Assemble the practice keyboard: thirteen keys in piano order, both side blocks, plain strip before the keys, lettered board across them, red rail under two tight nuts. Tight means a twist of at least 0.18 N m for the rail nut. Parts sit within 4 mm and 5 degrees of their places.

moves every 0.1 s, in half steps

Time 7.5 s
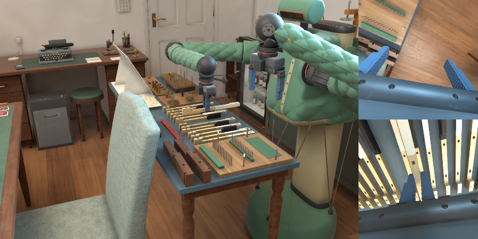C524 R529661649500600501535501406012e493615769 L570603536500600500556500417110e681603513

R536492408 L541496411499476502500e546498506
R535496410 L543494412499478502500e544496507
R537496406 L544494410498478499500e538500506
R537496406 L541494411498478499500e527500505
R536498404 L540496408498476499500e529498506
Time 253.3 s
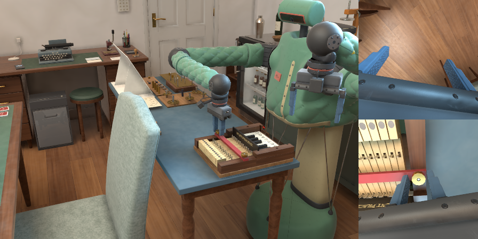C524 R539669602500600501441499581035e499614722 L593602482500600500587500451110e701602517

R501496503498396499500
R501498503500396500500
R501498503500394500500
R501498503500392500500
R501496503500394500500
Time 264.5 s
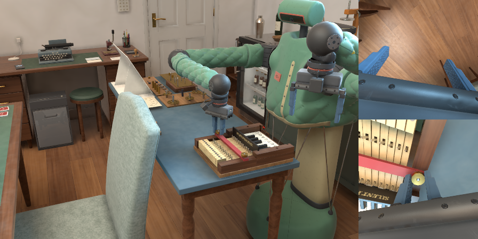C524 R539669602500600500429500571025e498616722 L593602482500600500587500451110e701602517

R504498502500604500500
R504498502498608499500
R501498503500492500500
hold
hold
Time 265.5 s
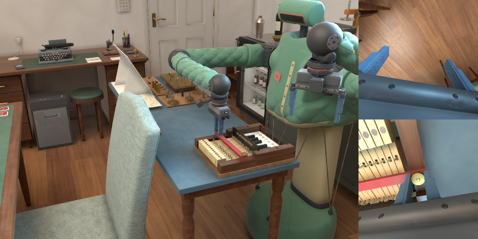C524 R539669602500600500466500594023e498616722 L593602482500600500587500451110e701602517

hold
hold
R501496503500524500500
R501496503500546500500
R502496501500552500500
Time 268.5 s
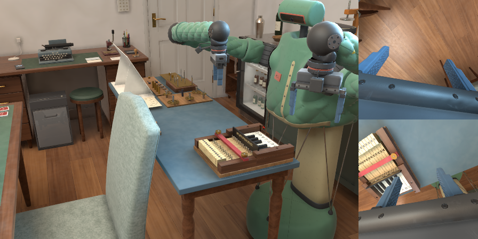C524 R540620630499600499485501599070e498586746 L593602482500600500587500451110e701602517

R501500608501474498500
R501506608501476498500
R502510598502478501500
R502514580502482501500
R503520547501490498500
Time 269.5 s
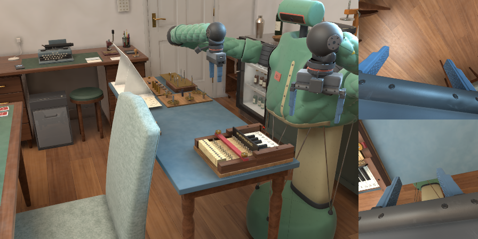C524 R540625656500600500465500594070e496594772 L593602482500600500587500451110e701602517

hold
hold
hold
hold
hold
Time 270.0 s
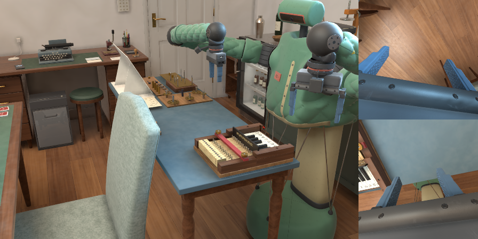C524 R540625656500600500465500594070e496594772 L593602482500600500587500451110e701602517

hold
hold
hold
hold
hold
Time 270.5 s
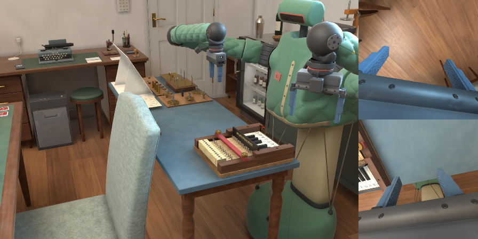C524 R540625656500600500465500594070e496594772 L593602482500600500587500451110e701602517

done
